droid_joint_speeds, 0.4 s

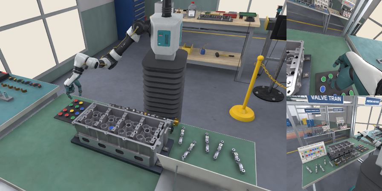R joints 20 41 101 25 -81 50, 529 -460 187, 17 20 -97, 77 -64 0, 24, tips 15 20 124, 16 74 126, 6 43 74, -10 40 66, -21 39 60. Torso joints 365. Base. Camera 1360 218 853, -79 -23 -57, -27 96 -3

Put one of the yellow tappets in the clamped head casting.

[-0.66, 0.54, -0.19, 0.28, 0.86, 0.62, 0.75, 0.000, 0.000, 0.000, 0.000, 0.000, 0.000, 0.000, 0.000, 0.000, 0.000, 0.000, 0.000, 0.000, 0.000, 0.000, 0.000, 0.000, 0.000, 0.000]
